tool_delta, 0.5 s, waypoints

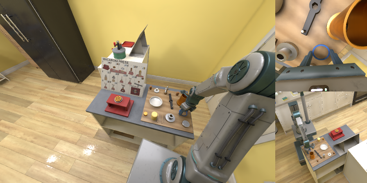R 354 630 359, 0 100 0, 89 0 45, 60. Camera 1465, 0 74 67, 100 0 0

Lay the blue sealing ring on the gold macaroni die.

R598359421500500500490
